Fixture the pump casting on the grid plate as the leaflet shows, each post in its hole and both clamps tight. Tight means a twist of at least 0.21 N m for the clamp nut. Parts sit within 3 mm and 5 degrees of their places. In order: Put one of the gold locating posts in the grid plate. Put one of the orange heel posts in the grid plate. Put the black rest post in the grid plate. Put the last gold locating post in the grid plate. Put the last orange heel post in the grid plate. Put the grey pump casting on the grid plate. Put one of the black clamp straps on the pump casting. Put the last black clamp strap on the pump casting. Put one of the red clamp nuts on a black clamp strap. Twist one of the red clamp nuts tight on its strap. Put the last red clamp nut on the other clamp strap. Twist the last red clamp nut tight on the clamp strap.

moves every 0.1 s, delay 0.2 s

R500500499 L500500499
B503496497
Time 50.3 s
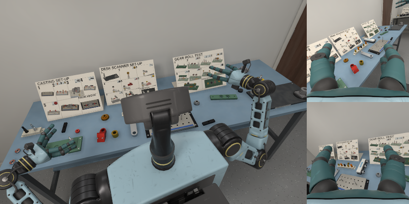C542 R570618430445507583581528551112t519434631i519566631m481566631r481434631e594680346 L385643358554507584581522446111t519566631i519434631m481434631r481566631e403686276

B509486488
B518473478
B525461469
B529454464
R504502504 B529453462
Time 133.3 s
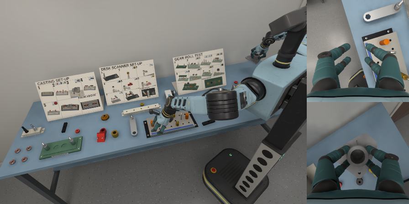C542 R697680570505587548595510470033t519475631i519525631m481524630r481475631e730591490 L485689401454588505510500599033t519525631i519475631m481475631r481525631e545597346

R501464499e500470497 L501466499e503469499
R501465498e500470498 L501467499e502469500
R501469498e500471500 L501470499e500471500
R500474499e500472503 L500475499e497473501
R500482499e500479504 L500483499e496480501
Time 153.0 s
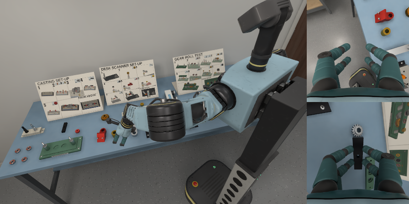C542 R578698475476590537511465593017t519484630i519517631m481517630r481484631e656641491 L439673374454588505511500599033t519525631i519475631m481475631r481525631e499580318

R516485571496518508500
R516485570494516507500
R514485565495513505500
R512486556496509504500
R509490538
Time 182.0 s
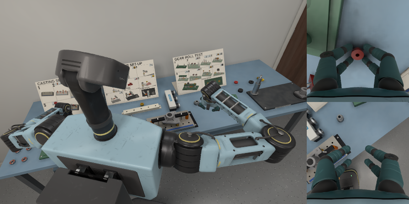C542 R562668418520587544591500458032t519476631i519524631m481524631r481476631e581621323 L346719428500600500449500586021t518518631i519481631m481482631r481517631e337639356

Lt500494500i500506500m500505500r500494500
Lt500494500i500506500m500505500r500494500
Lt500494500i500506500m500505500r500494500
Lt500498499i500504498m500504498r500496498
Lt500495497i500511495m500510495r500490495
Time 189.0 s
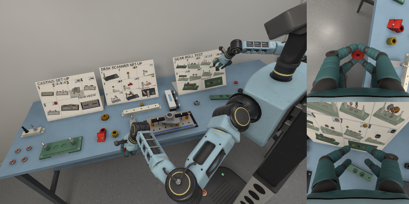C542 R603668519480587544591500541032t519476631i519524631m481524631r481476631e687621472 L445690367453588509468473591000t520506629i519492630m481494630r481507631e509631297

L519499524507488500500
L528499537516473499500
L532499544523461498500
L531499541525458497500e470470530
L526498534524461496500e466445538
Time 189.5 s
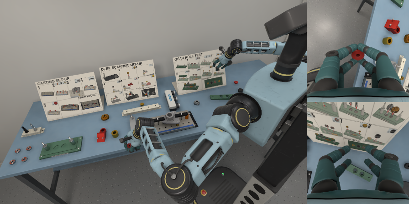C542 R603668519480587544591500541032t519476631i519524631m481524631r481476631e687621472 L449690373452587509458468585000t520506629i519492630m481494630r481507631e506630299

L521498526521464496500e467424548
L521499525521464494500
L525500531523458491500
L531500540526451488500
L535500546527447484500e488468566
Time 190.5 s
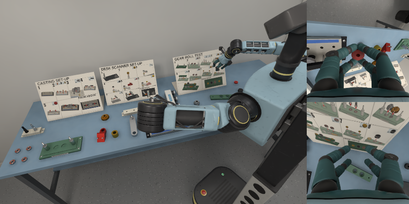C542 R603669519480587544591500541032t519476631i519524631m481524631r481476631e687621472 L471690406460592507416467458000t520506629i519492630m481494630r481507631e488596337

L525499537508450476500
L525500536505452477500e505505538
L525502537503457479500e508504541
L524504535501464482500e509506540
L520508529501475488500e510505536
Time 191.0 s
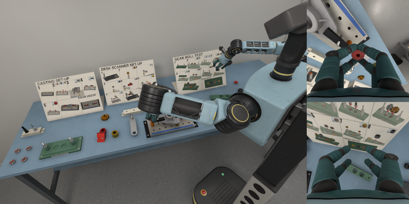C542 R603668519480587544591500541032t519476631i519524631m481524631r481476631e688621471 L481691421486599501457495410000t520506629i519492630m481494630r481507631e490593355

L515510521501486493500e510502529
Le507501519
L504504505
L501501500501499499500
L500500499
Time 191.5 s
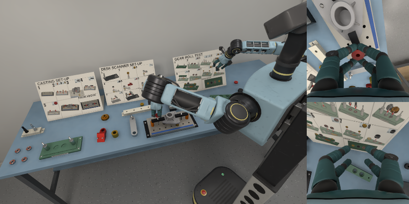C542 R603668520480587544591500541032t519476631i519524631m481524631r481476631e688621471 L487694431499600500483499401000t520506629i519492630m481494630r481507631e493594368

hold
hold
L501501499
L501503498
L502505498e503500507
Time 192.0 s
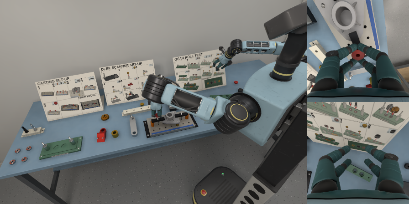C542 R603668519480587544591500541032t519476631i519524631m481524631r481476631e688621471 L487694431500600500484500401000t520506629i519492630m481494630r481507631e493594368

L501506498e504498508
L501505498e503499507
hold
hold
hold
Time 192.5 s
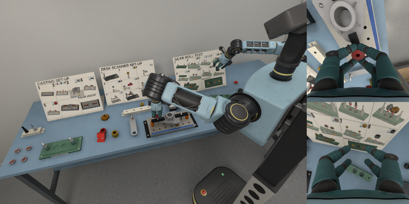C542 R603668519480587544591500541032t519476631i519524631m481524631r481476631e688621471 L487696431500600500484500401000t520506629i519492630m481494630r481507631e494594370

L500497498500507500500
L500494498500512500500
L500493498500512500500
hold
hold
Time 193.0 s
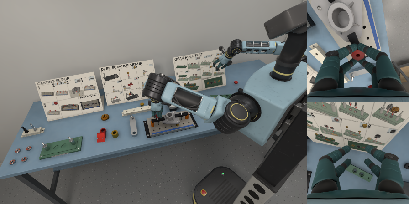C542 R603668519480587544591500541032t519476631i519524631m481524631r481476631e688621471 L487696430500600500477500403000t520506629i519492630m481494630r481507631e494593370

hold
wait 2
R500502499 L501499499
R500505499e499507501 Le500505499
R500511498e499513501 Le500507497
R501516498e499519501 L500499499e501510495
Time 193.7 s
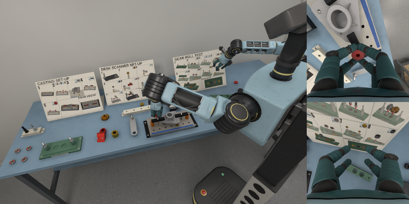C542 R603669519480587544591500541032t519476631i519524631m481524631r481476631e688621471 L487695430500600500473500404000t520506629i519492630m481494630r481507631e493593369

R501520499e499522501 Le501512494
R501522499e499525501 Le501514493
R500524499e498526501 Le501515492
R500524499e498527501 Le501516493
R500524499e498526501 Le501515494
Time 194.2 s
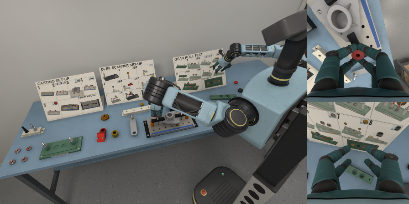C542 R604675519480587544591500541032t519476631i519524631m481524631r481476631e688627471 L487695430500600501473500404000t520506629i519492630m481494630r481507631e494596367

R500521499e499523501 Le502514495
R500517499e499518501 L501500498
R500512499e499513501
Re498509501
L500500499
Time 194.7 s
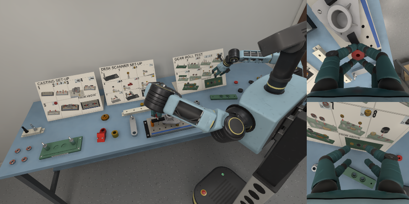C542 R603683519480587544591500541032t519476631i519524631m481524631r481476631e688637471 L487694430500600501473501404000t520506629i519492630m481494630r481507631e494601364

hold
hold
hold
R501500498 L500502499
L500503499
L500505499
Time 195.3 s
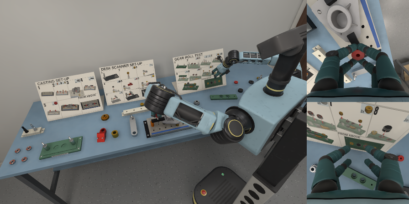C542 R603686520480587544591500541032t519476631i519524631m481524631r481476631e688639471 L487695430500600500473500404000t520506629i519492630m481494630r481507631e494602363

R500500499 L500506499
L500508499
L500509499
L500511499
L501511499
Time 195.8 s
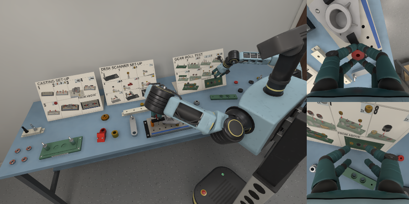C542 R603686519480587544591500541032t519476631i519524631m481524631r481476631e688639471 L487696431500600500473500404000t520506629i519492630m481494630r481507631e494603364

L501508499
hold
hold
L501501498
hold
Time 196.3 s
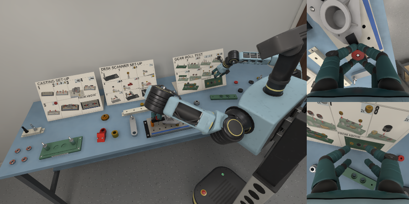C542 R603686519480587544591500541032t519476631i519524631m481524631r481476631e688639471 L487700431500600500473500404000t520506629i519492630m481494630r481506631e494604365

hold
L501500498499504500500t499488494i500522488m500521488r500477486
L501500498499510500500t499482489i500530480m500529480r500469478
L501500498499529500500t499482489m500530479r500468477
L501500498500549500500i500530479e494511496
L501500498500565500500
L501500498500573500500
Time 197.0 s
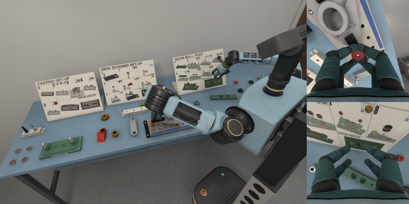C542 R603686519480587544591500541032t519476631i519524631m481524631r481476631e688639471 L487700431499600500463500407000t520504628i519493629m481495629r481506630e494605365

L501499498500576500500
L501499498499577500500e494514496
L501499498499577500500
L501499498499577500500
L501499498500577500500
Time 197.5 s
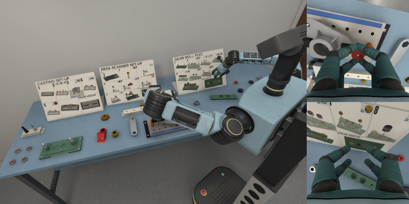C542 R603686519480587544591500541032t519476631i519524631m481524631r481476631e688639471 L487700431499600500404500474000t520504628i519493629m481495629r481506630e492609363

L500499498500577500500
L500499498500577500500
L500499498500577500500
L500499498500577500500
L500499498500577501500
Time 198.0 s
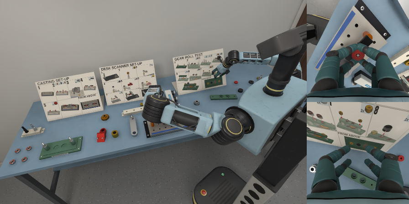C542 R603686519480587544591500541032t519476631i519524631m481524631r481476631e688639471 L487700431500600500428500569000t520504628i519493629m481495629r481506630e491612361

L500499499500577501500
L500499499500576501500e501499502
L500499499500576500500
L501499499500577500500
L501499499500577500500
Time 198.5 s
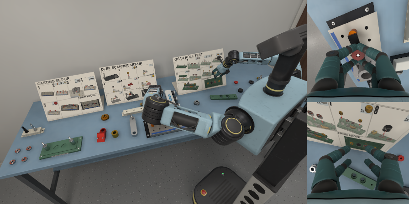C542 R603686519480587544591500541032t519476631i519524631m481524631r481476631e688639471 L487700431500600500523500597000t520504628i519493629m481495629r481506630e490613361

L501499499501577500500e500500500
L501499499501577500500
L501499499501577500500
L501499499500577501500e501499502
L501499499500576501500
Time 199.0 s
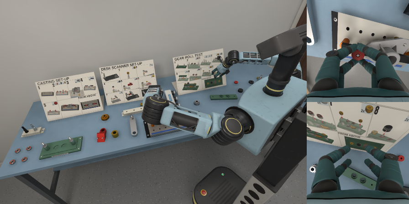C542 R603686519480587544591500541032t519476631i519524631m481524631r481476631e688639471 L487700431500600500595500531000t520504628i519493629m481495629r481506630e490613361

R501499499 L501499499500576500500
L501499499500576500500e501498501
L501499498500577499500
L501499498500573500500
L501499498500554500500
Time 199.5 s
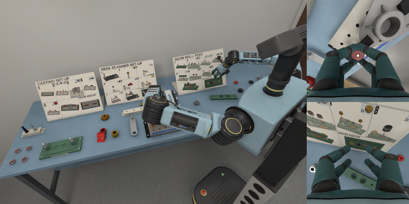C542 R603686519480587544591500541032t519476631i519524631m481524631r481476631e688639471 L487700431500600499575500434000t520504628i519493629m481495629r481506630e490613361

L501499498500532500500
hold
hold
hold
hold
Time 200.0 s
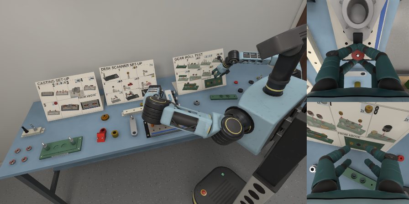C542 R603686519480587544591500541032t519476631i519524631m481524631r481476631e688639471 L487700431499600500518500402000t520504628i519493629m481495629r481506630e490613361

Li500530480m500528480r500469478
L501499498500498499500t499490494i500522487m500520487r500477485
L501499498500497499500t499503500i500504497m500502497r500496496
L501499498500496500500t499513502i500491501m500489501r500510500
L501499498500495500500t499514503i500489502m500487502r500512501
L501498499500491500500t499513503i500488502m500486503r500513502
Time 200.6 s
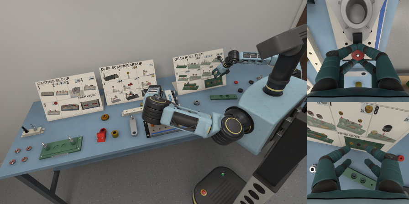C542 R603686519480587544591500541032t519476631i519524631m481524631r481476631e688639471 L487700431500600500517500401000t520504628i519493630m481495629r481506630e490613361

L501499499500475500500t499505501i500491501m500489502
L500500499501455500500t499500500i500497500m500496500r500502500
L500500499501440500500i500501500m500501500r500499500
L500500499500432500500
L501499499500430500500i500502500
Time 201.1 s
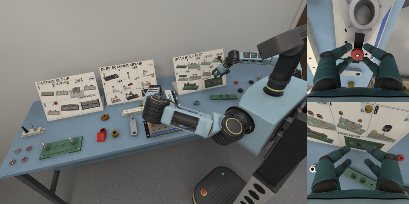C542 R603686519480587544591500541032t519476631i519524631m481524631r481476631e688639471 L487700431500600500539500408023t519519631i519479631m481479631r481520631e490612361

L501499499500429500500
L500499499500428500500m500501500
L500499499500428500500e504493505
L500499499500428500500
L500499499500428500500
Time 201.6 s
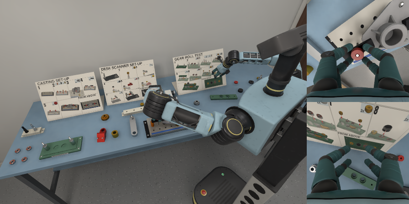C542 R603686519480587544591500541032t519476631i519524631m481524631r481476631e688639471 L487700431500600500597500476020t518518631i519482631m481481631r481518631e492608363

L500500499500428500500
L500500498500428500500e503496503
L500499499500428501500e502498502
L501499499500428501500e500501500
L501499499500428500500e500501501
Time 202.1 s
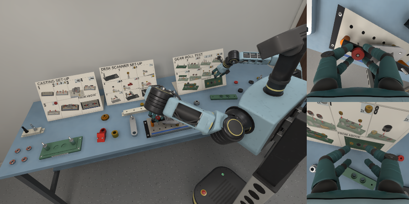C542 R603686519480587544591500541032t519476631i519524631m481524631r481476631e688639471 L487700431500600500574500567020t518518631i519482631m481482631r481518631e494605365

L501500499500428500500e501500503
L500500499500428500500e499503501
L500500499500428500500
L500499498500428500500e499503500
L500499499500428500500
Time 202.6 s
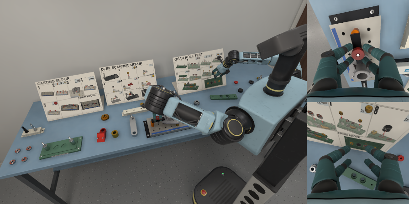C542 R603686519480587544591500541032t519476631i519524631m481524631r481476631e688639471 L487700431500600500487500599020t518518631i519482631m481482631r481518631e494605365

L500499499500428500500e501500502
L501499499500428500500e500501501
L500500499500428500500
L500500498500428500500e498504500
L500500499500428500500
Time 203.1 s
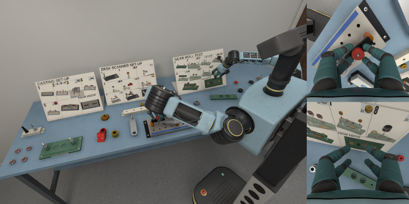C542 R603686519480587544591500541032t519476631i519524631m481524631r481476631e688639471 L487700431500600500411500545020t518518631i519482631m481482631r481518631e494605365

L500499498500428500500e498503499
L501499499500428500500e499502500
L501499499500428500500
L501500499501428500500
L500500499501432500500
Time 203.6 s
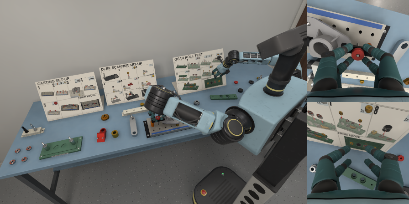C542 R603686519480587544591500541032t519476631i519524631m481524631r481476631e688639471 L487700431500600500408500461020t518518631i519482631m481482631r481518631e494605365

L500500498500450500500e505495505
L500499499500470500500
hold
hold
hold
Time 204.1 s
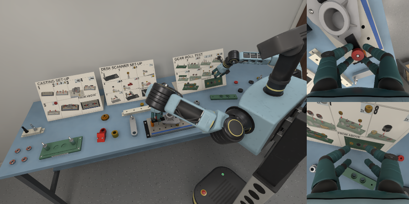C542 R603686519480587544591500541032t519476631i519524631m481524631r481476631e688639471 L487700431500600500473500404020t518518631i519482631m481482631r481518631e496603367

hold
L500499498500501500500t500495500i500505500m500505500r500495500
L500498498500502500500
L499498498500503500500t500495500i500505500m500505500r500495500
L500498499500503500500t500495500i500505500m500506500r500495500
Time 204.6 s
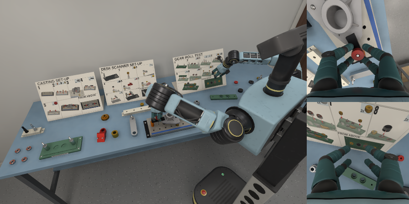C542 R603686519480587544591500541032t519476631i519524631m481524631r481476631e688639471 L487700431500600500476500403015t518516631i519484631m481484631r481516631e496603367

L500499499500503500500t500495500i500505500m500506500r500495500
L500499499500503500500t500495500i500505500m500500499r500495500
L500500498500503500500t500500499i500506500r500495500
L500500498500506500500t500501499i500507499r500494499
L500500499500525500500t500495498i500508497m500508498r500493497
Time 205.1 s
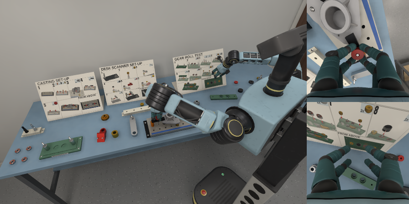C542 R603686519480587544591500541032t519476631i519524631m481524631r481476631e688639471 L487700431500600499473499404005t518510632i519489632m481488632r481511631e496603367

L500500499500546500500t500485494i500520489m500521491r500481490
L500500499500564500500t500478489i500531479m500531482r500470480
L500499498500572500500t500479488i500532477m500532479r500468478e492513493
L501498498500575500500t499481488i500533476m500530479r500469477
L501498498500576500500i500532477m500529480r500469478
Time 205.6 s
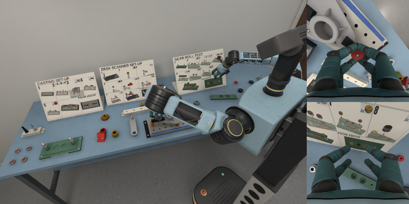C542 R603686520480587544591500541032t519476631i519524631m481524631r481476631e688639471 L487700431500600499431500427000t519504629i519493631m481493629r481506630e495604366

L501498498500577500500t499482489
L501498498500577500500e494512495
L500498498500577500500
L499498497500577500500
L499498497501577500500
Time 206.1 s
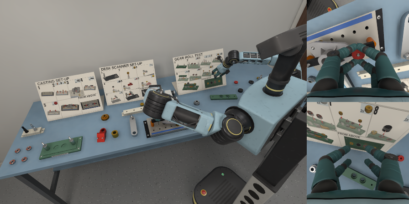C542 R604686520480587544591500541032t519476631i519524631m481524631r481476631e688639471 L487700431500600499402500521000t520503628i519493631m481497628r481503629e492609363

L499498498501577500500
L499498498501577500500
L499498498500577500500
L499498499500577501500
L499498499500577501500m500524482r500472479e502496503
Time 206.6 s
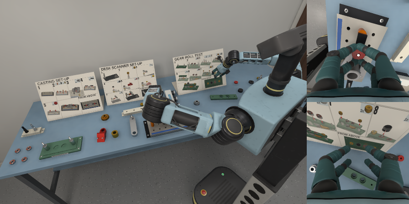C542 R603686519480587544591500541032t519476631i519524631m481524631r481476631e688639471 L487700430500600500468500595000t521503628i519493631m481497628r481504629e491612361

L499498499501577500500
L500498499500577500500
L500498499500577500500
L500498499500577500500e501499502
L501498499500577500500
